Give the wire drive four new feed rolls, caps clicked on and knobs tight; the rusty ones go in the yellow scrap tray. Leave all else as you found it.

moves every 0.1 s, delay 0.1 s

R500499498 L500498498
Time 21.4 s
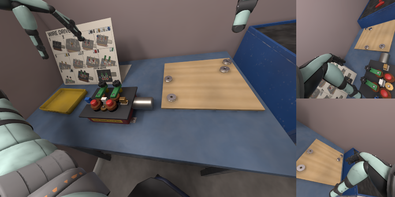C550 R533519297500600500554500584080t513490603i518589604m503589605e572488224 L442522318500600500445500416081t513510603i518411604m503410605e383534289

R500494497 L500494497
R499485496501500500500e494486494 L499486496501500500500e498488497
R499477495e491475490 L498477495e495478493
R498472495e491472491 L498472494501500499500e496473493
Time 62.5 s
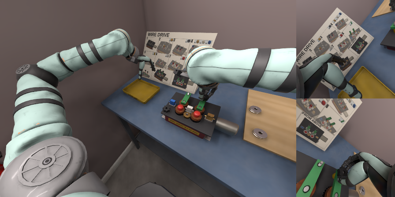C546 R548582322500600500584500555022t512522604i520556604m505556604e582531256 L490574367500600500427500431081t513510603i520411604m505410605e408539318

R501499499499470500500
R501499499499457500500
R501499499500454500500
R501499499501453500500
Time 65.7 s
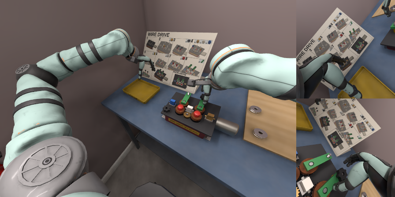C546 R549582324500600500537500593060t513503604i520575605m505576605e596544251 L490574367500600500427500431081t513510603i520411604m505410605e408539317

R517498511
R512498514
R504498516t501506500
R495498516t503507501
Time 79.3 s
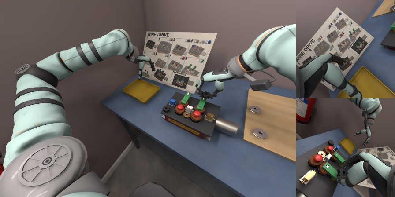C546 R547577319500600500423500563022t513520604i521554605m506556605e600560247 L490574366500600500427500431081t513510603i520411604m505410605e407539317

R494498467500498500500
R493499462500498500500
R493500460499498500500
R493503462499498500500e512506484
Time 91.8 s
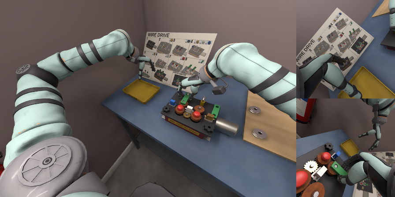C546 R532586328500600500420500560019t513524605i520556605m505555605e588563256 L490574367500600500427500431081t513510603i520411604m505410605e407539318

Rt500499499i500496500
R500496498t500499500i500496500m500501500
R500491498t500507498i500499500m500499499
R501485498t501515496i499498499m500497498
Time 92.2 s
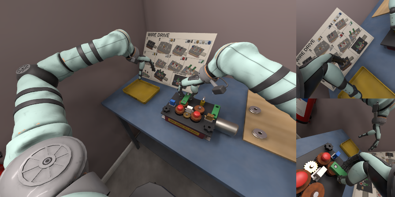C546 R532585328500600500420500560018t513522605i520553605m505554605e588563256 L490574367500600500427500431081t513510603i520411604m505410605e407539318

R501479498t501518495i499496498m500493497
R496480501i499494498
R490486507t501513496i499493498m500492497
R485495514
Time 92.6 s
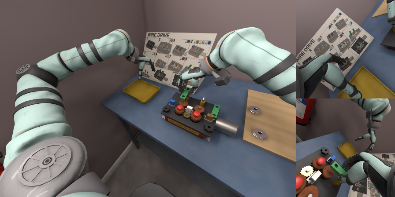C546 R531578329500600500420500560015t513526604i520554605m506554605e587558257 L490574367500600500427500431081t513510603i520411604m505410605e407539318

R481505518
R482511516
R487513510501501500500
R494515505
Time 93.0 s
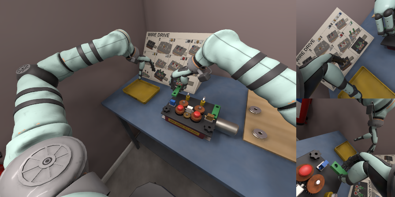C546 R523581336500600499420501560015t513526604i520554605m506554605e578557262 L490574367500600500427500431081t513510603i520411604m505410605e408539317

R499517500
R500515498
R500513498
R499509499
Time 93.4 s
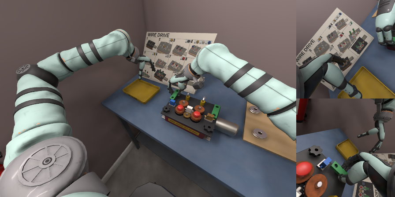C546 R522588337500600500420500560015t513526604i520554605m506554605e576561263 L490574367500600500427500431081t513510603i520411604m505410605e407539318

R500506499
R500503498
hold
hold
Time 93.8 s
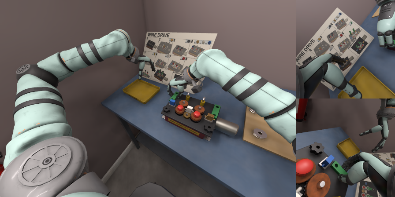C546 R522591337500600500420500560015t513526604i520554605m506554605e576564262 L490574367500600500427500431081t513510603i520411604m505410605e407539318

hold
Rt500507498i500496499m499496498
Rt499500500i500499500m500499500
R501499498t500499500i500501500m500501500
Rt500499500i500502500m500502500
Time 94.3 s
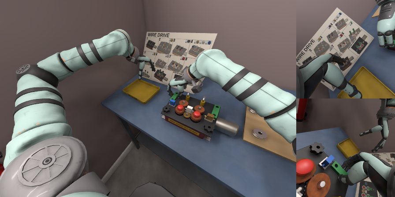C546 R522591337500600500420500560017t513525604i520554605m506554605e576564262 L490574367500600500427500431081t513510603i520411604m505410605e407539318

Rt500499500i500503500m500503500
Rt500498500i500503500m500503500
Rt500493500i500505500m500506500
Rt500494500
Ri500503500m500503500
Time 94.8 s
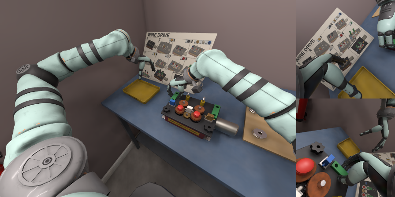C546 R522591337500600500420500560024t513522604i520558605m506559605e576564262 L490574367500600500427500431081t513510603i520411604m505410605e407539318

Rt500498500
R500495498
R500490498
R500485498
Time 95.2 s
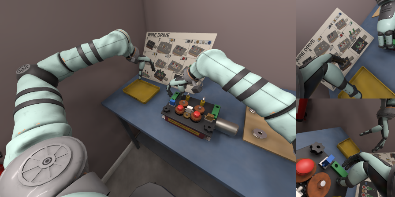C546 R522591337500600500420500560031t513518604i520561605m506562605e576563262 L490574367500600500427500431081t513510603i520411604m505410605e407539318

R500479499
R500478496500505501500
R501482491500514501500
R501487486500525500500
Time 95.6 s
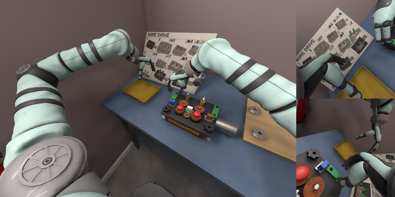C546 R522583337500600500422500563031t513517604i520561605m506562605e577559263 L490574367500600500427500431081t513510603i520411604m505410605e407539317

R501490481500534500500e518487492
R501492478500539500500e515482492
R500494477500541500500
R500496477499542501500
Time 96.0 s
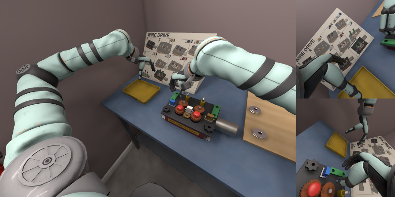C546 R522579330500600501460499592031t513517604i520561605m506562605e585552259 L490574367500600500427500431081t513510603i520411604m505410605e407539318

R500497477499542501500
R500498478499541500500
R500500479499540500500
R501502483500535500500
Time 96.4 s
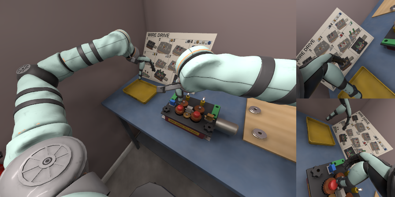C546 R523579320499600500522500598031t513517604i520561605m506562605e582537258 L490574367500600500427500431081t513510603i520411604m505410605e407539318

R501504488500526500500
R500507493499516500500
R500510496
R500510498499502500500
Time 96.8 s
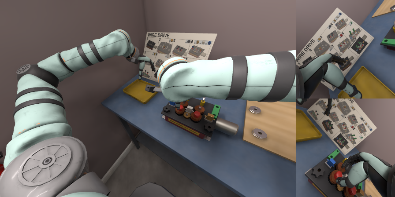C545 R523582315499600501559500581031t513517604i520561605m506562605e574527259 L491574367500600500427500431081t513510603i520411604m505410605e408539318

R500508499
R500504498
R500500498
hold
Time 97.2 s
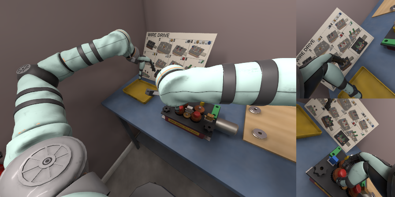C546 R523585315499600500560500580031t513517604i520561605m506562605e573529260 L491574367500600500427500431081t513510603i520411604m505410605e408539318

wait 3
Rt500506500i500494500m500494500
Rt500511500i500489500m500489500
R501499498t500504500i500498500m500498500
Rt501511497i499495498m499495498
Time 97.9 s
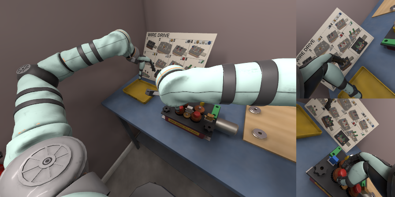C546 R523586315499600500560500580022t513522605i520556606m506557606e573529260 L491574367500600500427500431081t513510603i520411604m505410605e408539318

Rt502519493i499493497m499494496
Rt502523491i499490497m499490496
Rm500492497
Rt501521492i499491498m500491497
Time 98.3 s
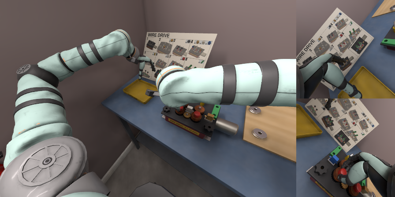C545 R523586315499600500560500580014t514526604i520552604m505553604e574529260 L491574367500600500427500431081t513510603i520411604m505410605e408539318

Rt501521492
R502498500501499499500
Ri498492497
R501498499500500500500
hold
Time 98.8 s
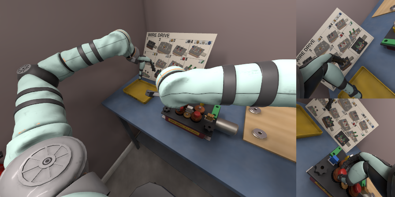C545 R523586315500600500559500580014t514526604i520551605m505553604e574529260 L491574367500600500427500431081t513510603i520411604m505410605e408539318

R502496499
R502495499
R501494499
R501492499
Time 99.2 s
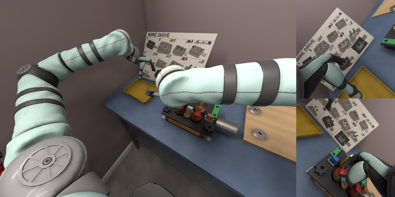C546 R523585315500600500559500580014t514526604i520552605m505553604e574528259 L491574367500600500427500431081t513510603i520411604m505410605e408539318

R501491499
R501492499
R501491499
R500489498
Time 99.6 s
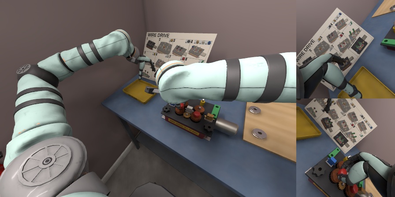C545 R523582315500600500560500580014t514526604i520552605m505553605e573527259 L491574367500600500427500431081t513510603i520411604m505410605e408539318

R500488498
R500490498
hold
hold
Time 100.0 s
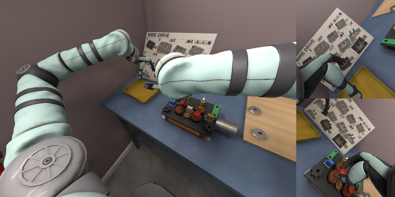C545 R523579315500600500560500580014t514526604i520552605m505553605e573524258 L491574367500600500427500431081t513510603i520411604m505410605e408539318

hold
R501495501t501519493i499492497
R502492505t500518493i499493497m500492496e500505502
R504493512t500518494i499493498m500492497e498508504
R507495520t500517494i499494498e497512506
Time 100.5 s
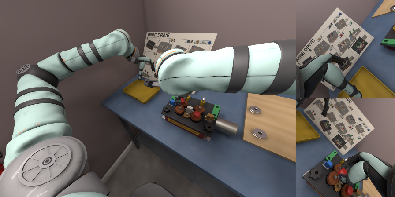C546 R523577316500600500560500580014t514526604i520552604m505554605e573525258 L490574367500600500427500431081t513510603i520411604m505410605e408539318

R509498528
R510503532
R509508527t501515495
R507512519
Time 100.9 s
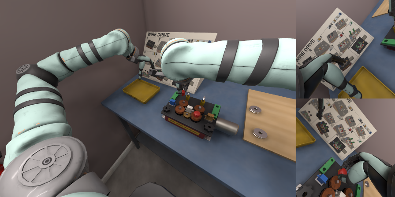C546 R527577328500600499560501580014t513527604i520552605m505554605e571530261 L490574367500600500427500431081t513510603i520411604m505410605e407539318

R504517510
R501521502
R500520499
R500516498
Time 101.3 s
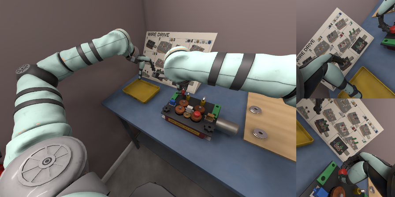C546 R529585334500600500560500580014t513526604i520552604m505554605e570537263 L490574366500600500427500431081t513510603i520411604m505410605e407539317

R500511498
R500507498
R500503498
hold
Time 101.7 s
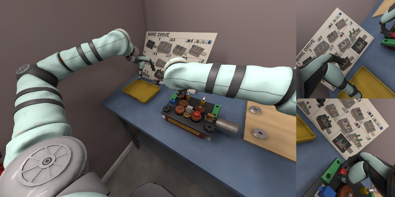C546 R528591334500600500560500580014t513526604i520552604m505554605e570540264 L490574366500600500427500431081t513510603i520411604m505410605e407539317

hold
Rt501508498i499497499m500496498
Rt500499500i500499500m500499500
Ri500501500m500501500
Rt500499500i500502500m500502500
Rt500499500i500503500m500503500
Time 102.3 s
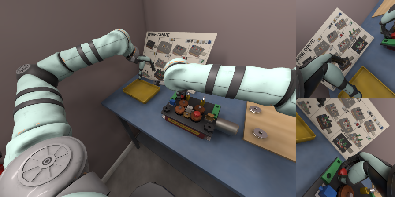C546 R528591334500600500560500580017t513524604i520553605m505555605e570540264 L490574366500600500427500431081t513510603i520411604m505410605e407539318

Rt500498500i500503500m500503500
Rt500493500i500506500m500505500
hold
hold
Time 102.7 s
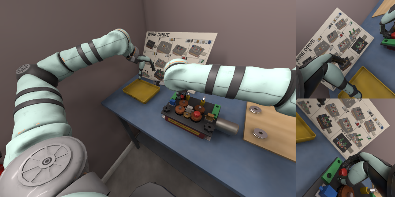C546 R528591334500600500560500580025t513521604i520558605m505560605e570540264 L490574366500600500427500431081t513510603i520411604m505410605e407539317

Ri500502500
R501496499
R501493499
R500489498
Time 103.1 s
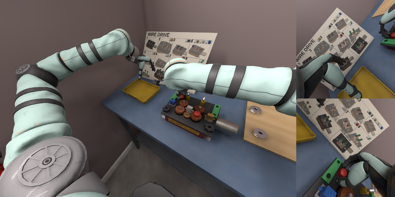C546 R529590334500600500560500580031t513517604i520561605m505561605e570540264 L490574366500600500427500431081t513510603i520411604m505410605e407539317

R500484498
R500480498
R500477498
R502477492
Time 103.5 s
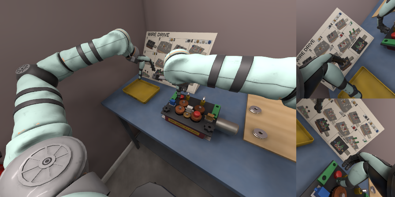C546 R528584334500600500559500580031t513517604i520561605m505561605e570537263 L490574366500600500427500431081t513510603i520411604m505410605e407539317

R505480481
R508486469
R511492459
R511497455
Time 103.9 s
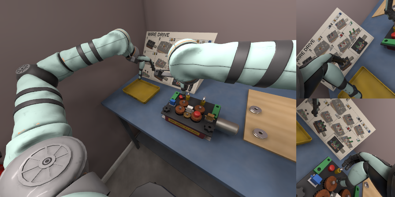C546 R531577324500600501559499580031t513517604i520561605m505561605e575530259 L490574366500600500427500431081t513510603i520411604m505410605e408539317

R511503457
R509507464
R506509474
R504512484e507506498
